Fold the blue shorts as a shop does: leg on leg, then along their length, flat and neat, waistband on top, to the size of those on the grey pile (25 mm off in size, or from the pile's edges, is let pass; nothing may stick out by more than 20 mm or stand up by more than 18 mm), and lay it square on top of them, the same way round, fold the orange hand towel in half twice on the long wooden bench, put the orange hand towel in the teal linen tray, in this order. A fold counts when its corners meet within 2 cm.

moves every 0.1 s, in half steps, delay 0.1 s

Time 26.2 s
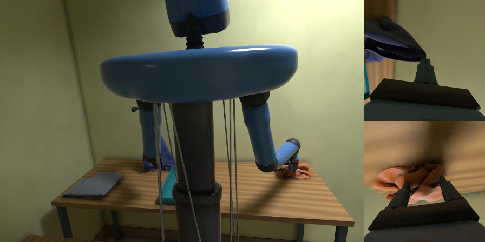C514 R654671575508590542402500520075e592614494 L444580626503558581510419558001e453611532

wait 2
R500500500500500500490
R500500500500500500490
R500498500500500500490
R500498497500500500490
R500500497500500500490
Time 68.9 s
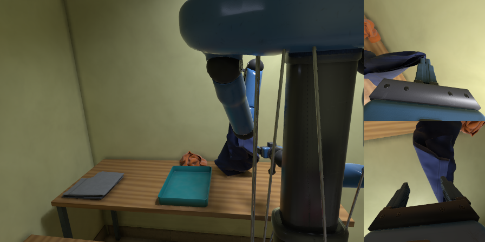C514 R602610529502517598400499502080e649589409 L588533582499547588567434535001e565570490

hold
hold
hold
hold
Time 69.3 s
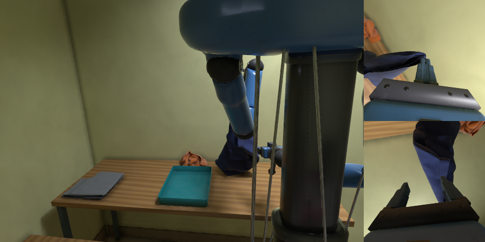C514 R602610529502517598400499502080e649589409 L588533582499547588567434535001e565570490

hold
hold
hold
hold
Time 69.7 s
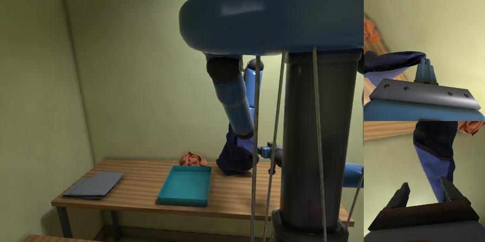C514 R602610529502517598400499502080e649589409 L588533582499547588567434535001e565570490

hold
hold
hold
hold
hold
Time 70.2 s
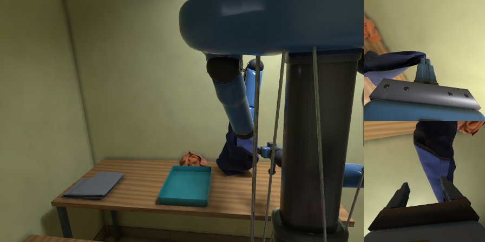C514 R602610529502517598400499502080e649589409 L588533582499547588567434535001e565570490

hold
hold
hold
hold
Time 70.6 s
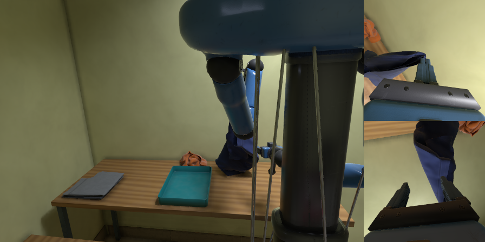C514 R602610529502517598400499502080e649589409 L588533582499547588567434535001e565570490

hold
hold
hold
hold
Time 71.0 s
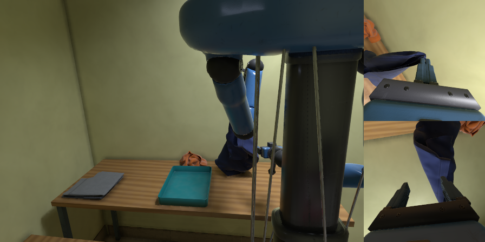C514 R602610529502517598400499502080e649589409 L588533582499547588567434535001e565570490

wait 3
R497500500501502498510 L501498498500498500500
R493502505 L502498497500494500500
R489504511501504498500 L504498498502492501500
R483506515503506500500 L508498499502490501500
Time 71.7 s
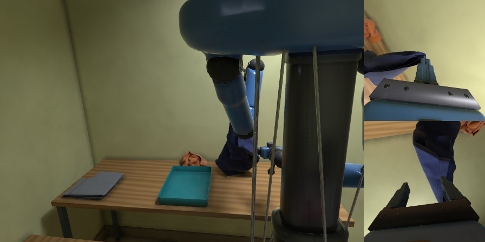C514 R601611530503517599400500503080e649590410 L588533582498547588566434537001e565570490

R476508517503506500500 L510498500500486500500
R475510519503508500500 L510498500500484500500
R476510521504508501500 L511498499500482500500
R476510521504508501500 L512498497502482501500
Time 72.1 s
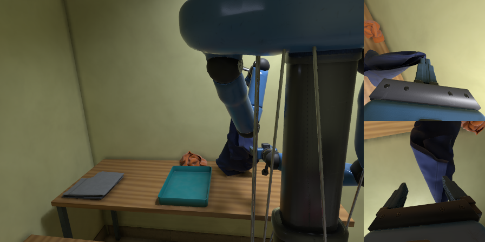C514 R597612533507515599400500507090e644590416 L590533582490547588563434542001e569568490

R476510521503508500500 L511498499502484501500
R476510521503506500500 L510500500500484500500
R474510523503506500500 L508498499500482500500
R473510522503508500500 L510498497500484500500
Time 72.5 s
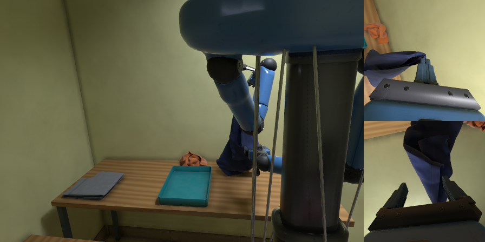C514 R591615539514512598401500514090e637590424 L593533582477547585556435551001e574566490

R477510520503508500500 L510498497502486501500
R480510515503506500500 L508496496502488501500
R487504510501504498500 L507496498500490500500
R493500505 L504498498500494500500
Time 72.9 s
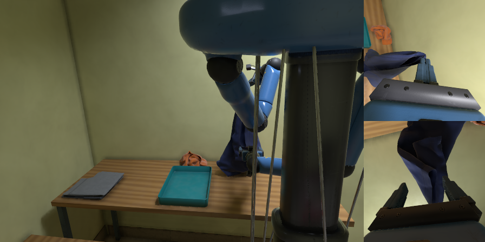C514 R586617543519509598402500519090e629589431 L595533582468547582550434557001e578563491

R497500500
hold
hold
hold
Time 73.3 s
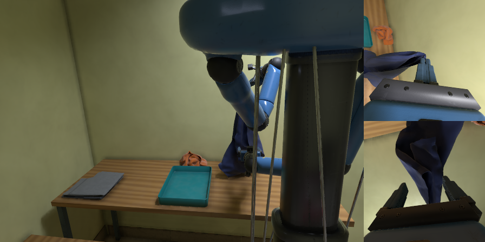C514 R585618544520509598402500520090e628589433 L596533582466547581548435558001e579562491

hold
hold
L498498499
hold
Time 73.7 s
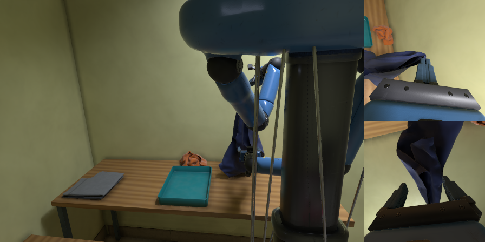C514 R585618544520509598402501520090e628589433 L595533582466547581548435558001e578562491

hold
L500498500
hold
hold
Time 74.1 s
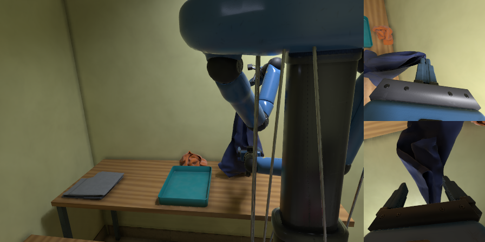C514 R585618544520509598402501520090e628589433 L595533582466547581548435558001e578562491

hold
hold
hold
hold
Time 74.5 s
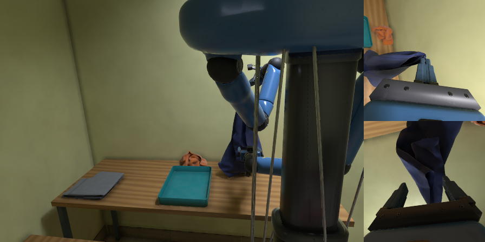C514 R585618544520509598402501520090e628589433 L595533582466547581548435558001e578562491

hold
hold
hold
hold
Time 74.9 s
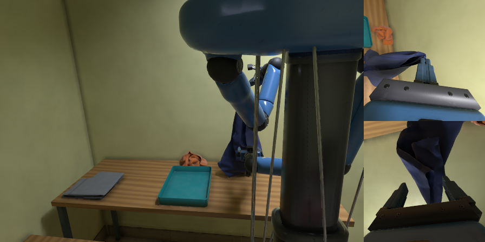C514 R585618544520509598402501520090e628589433 L595533582466547581548435558001e578562491

hold
hold
hold
hold
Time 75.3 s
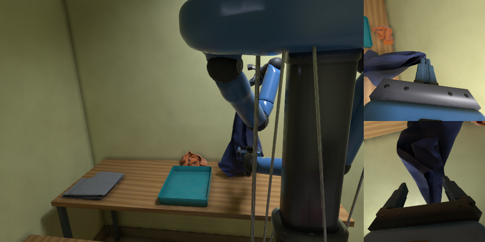C514 R585618544520509598402501520090e628589433 L595533582466547581548435558001e578562491

hold
hold
hold
hold
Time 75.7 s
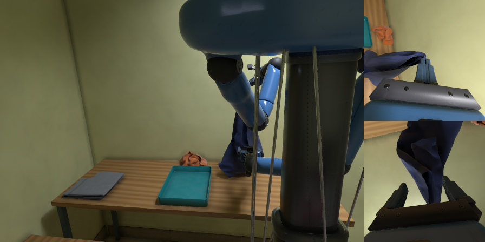C514 R585618544520509598402501520090e628589433 L595533582466547581548435558001e578562491

hold
hold
hold
hold
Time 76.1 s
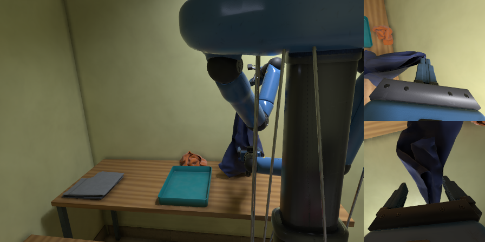C514 R585618544520509598402501520090e628589433 L595533582466547581548435558001e578562491

hold
hold
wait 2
R500498500500500497500
R500498500501500493500
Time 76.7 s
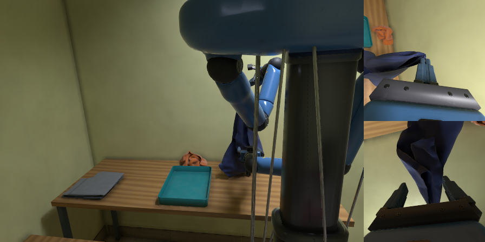C514 R585618544520509598402501520090e628589433 L595533582466547581548435558001e578562491

R502500504498500486500
R502500507496498482500
R501498511494498478500
R502498514494498472500
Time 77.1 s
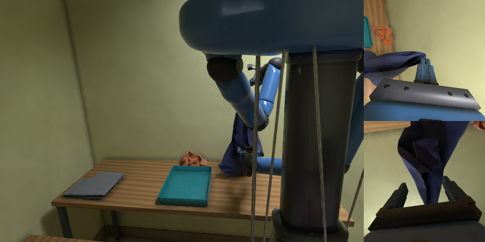C514 R585618545520508598402510519090e627588433 L595533582466547581548435558001e578562491

R503498515495496471500
R503498515494496472500
R505500517494498472500
R507500521494498472500
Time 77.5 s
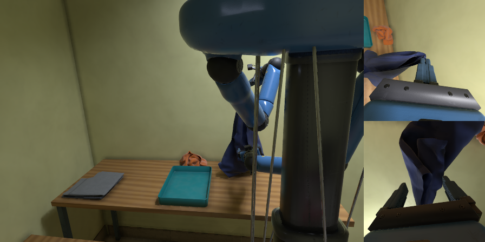C514 R586617548520509598406531516090e626588435 L595533582466547581548435558001e578562491

R506498522494498472500
R504498524495498473500
R506500528496496476500
R508500532496498482500
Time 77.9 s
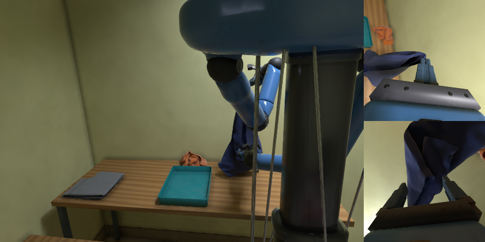C514 R587617553520509598415551513090e625587438 L595533582466547581548435558001e578562491

R510500536497500488500
R510500539499498492500
R509500540499498494500
R509502537499500494500
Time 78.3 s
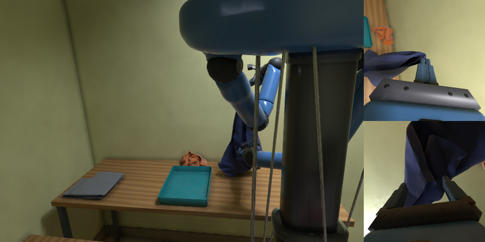C514 R589617562519508598421561511090e623585444 L595533582466547581548435558001e578562491

R510500533499500494500
R509500527
R507500521498500499500
R503500512498500499500
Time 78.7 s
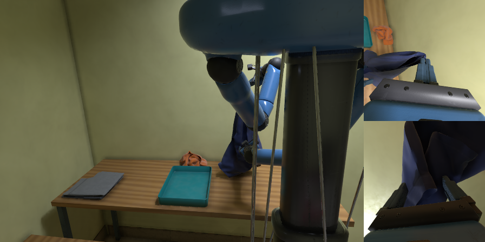C514 R592618569520508598423563510090e621583450 L595533582466547581548435558001e578562491

hold
hold
hold
hold
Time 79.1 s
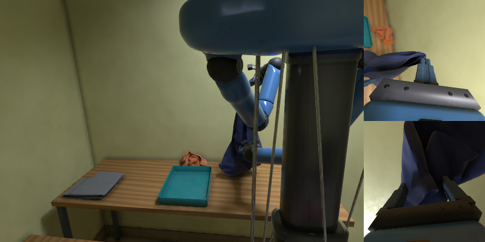C514 R592618571520509598424564510090e620582451 L595533582466547581548435558001e578562491

hold
hold
hold
hold
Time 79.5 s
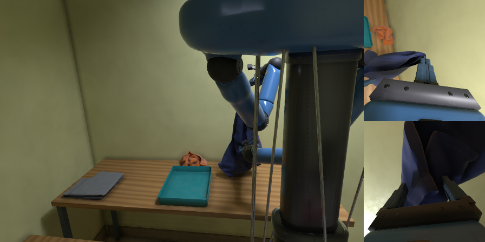C514 R592618571520509598424564510090e620582451 L595533582466547581548435558001e578562491

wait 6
R500498500500500500460
R500498500500500500490
R501498498500500500490
R500500497500500500490
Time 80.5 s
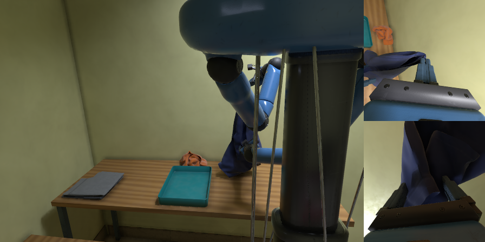C514 R592618571520509598424564510090e620582451 L595533582466547581548435558001e578562491

R498500499500500500490
R500498500500500500490
R500498500500500500490
R501500498500500500490
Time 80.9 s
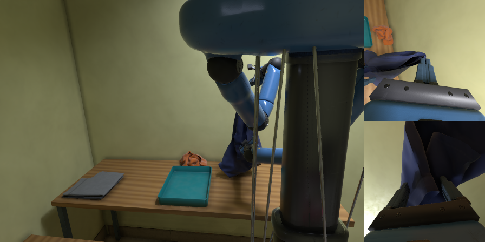C514 R592618571520509598424564510080e620582451 L595533582466547581548435558001e578562491

R500498497500500500490
R500498497500500500490
R500498500501500498490
R500500500501500498490
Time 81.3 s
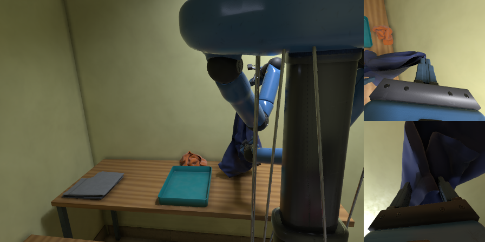C514 R592618571520509598424564510068e621583451 L595533582466547581548435558001e578562491

R500500500500500500490
R498498499500500500490
R500498500500500500490
R501500498500500500490
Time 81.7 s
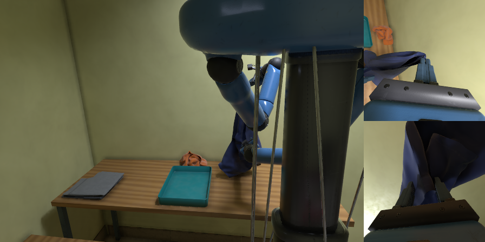C514 R592618571520508598424564510048e620582451 L595533582466547581548435558001e578562491

R501500498502500501490
R498498499502500501490
R498498499500500500490
R500498500500500500490
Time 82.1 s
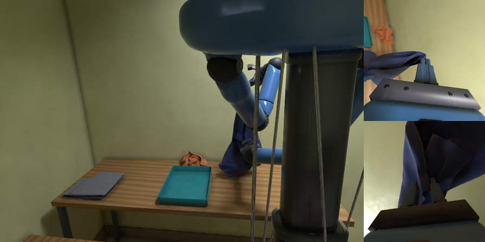C514 R592618571520508598424564510032e620582451 L595533582466547581548435558001e578562491

R500500500500500500490
R500500500500500500490
R500498497
R500498497500500500490
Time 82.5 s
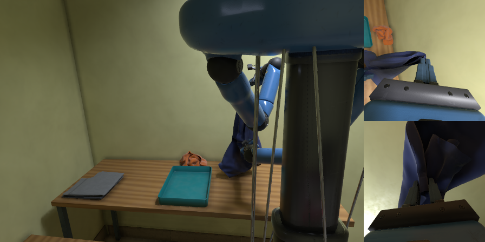C514 R592618571520508598424564510022e620582451 L595533582466547581548435558001e578562491

R501500498500500500490
R500498500500500500490
R500498500
R500500500500500500494
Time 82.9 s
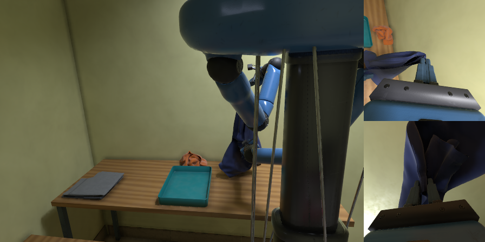C514 R592618571520508598424564510013e620582451 L595533582466547581548435558001e578562491

R500500500500500500494
R498498499500500500494
hold
hold
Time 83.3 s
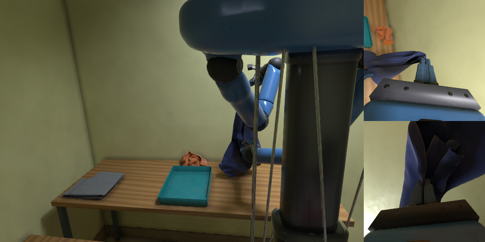C514 R592618571520508598424564510007e620582451 L595533582466547581548435558001e578562491

R501500498
hold
hold
hold
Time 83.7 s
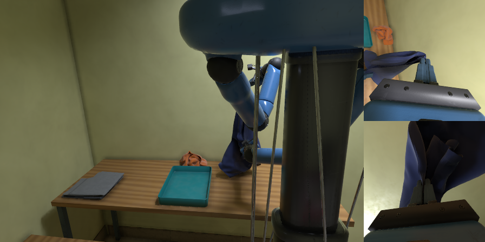C514 R592618571520508598424564510007e620582451 L595533582466547581548435558001e578562491

hold
hold
hold
hold
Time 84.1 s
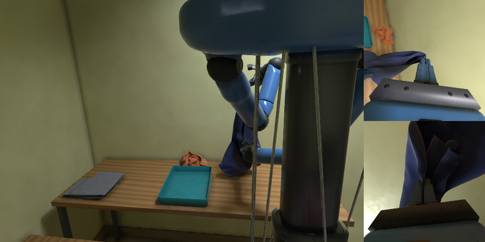C514 R592618571520508598424564510007e620582451 L595533582466547581548435558001e578562491

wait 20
R505496497498500499500 L497496500
R515492494498500496500 L496496502501500498500
R527488491498500493500 L492496504504502495500
R540482488497498490500 L489496507505504491500
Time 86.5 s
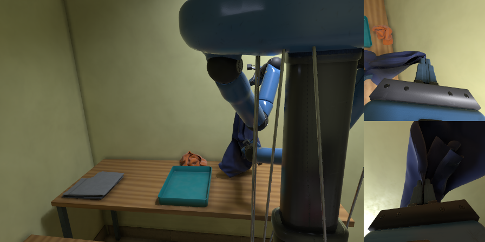C514 R594617570520509598425566509007e622583450 L595533582467547582548434558001e578562491

R550474485496498489500 L485498509505506491500
R555470488494498488500 L483500509506506489500
R556466490494498485500 L481498511506506489500
R555464492495498483500 L483496512506506489500
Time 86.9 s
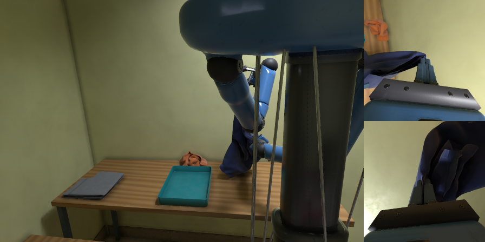C514 R605612568519511597431572505007e629587442 L591533585474546585544428553001e574564492

R553464494494500485500 L484496510507504488500
R554462496494500485500 L485496509507506488500
R553460501494498485500 L487496510506506489500
R552460502494498485500 L489496511504504488500
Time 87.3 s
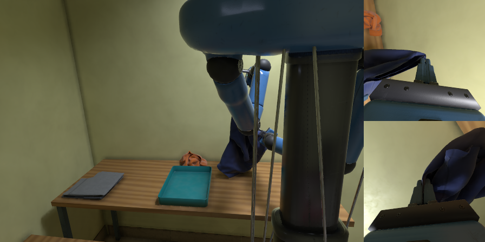C514 R617604567519514597440580500007e634589436 L588532587482544588540422548001e570566492

R550458504494498485500 L489496511503504490500
R548458504494498485500 L488496509505506491500
R545458507495498486500 L488498509505504491500
R545456510493498487500 L488496509503504490500
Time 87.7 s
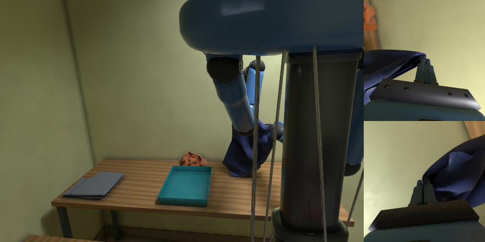C514 R628595568519517597449586495007e637589434 L585532590488543590535417544001e566568493

R547454511493498487500 L489496507503504490500
R547452511494498485500 L489496507505504491500
R545452510494498485500 L492496507505504491500
R544450509493498487500 L491494508503504490500
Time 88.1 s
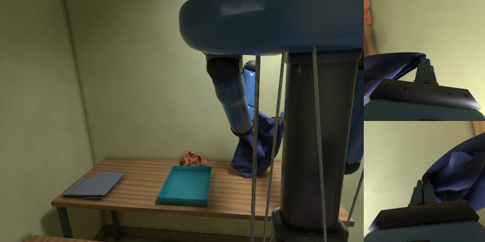C514 R638585571519520596458590490007e638589436 L583531592494541591530414541001e563569493

R540450511493498487500 L491496508502504491500
R536450513493498487500 L491496508503504492500
R534448514493498487500 L493498509503504490500
R533446513493496487500 L494498508503504490500
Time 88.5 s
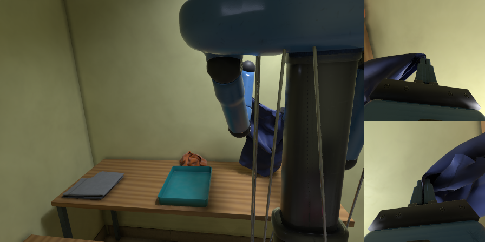C514 R647574573519524595467593484007e639588441 L581531594500540592525411539001e560569494

R531442512493496487500 L495496509503504490500
R529442512493498489500 L495496509503506490500
R527440514493498489500 L497496508503506490500
R526440515493496489500 L495496506501504488500
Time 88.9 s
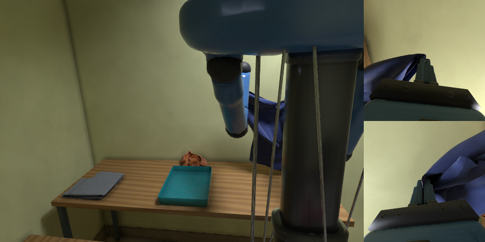C514 R653562576519527594476594477007e641585450 L581531596507538592519409536001e557570495

R523440513493496489500 L495496506500504490500
R520440513494498488500 L495496506502504491500
R517440514494498488500 L497496508503504490500
R516440515493496489500 L498498506503504490500
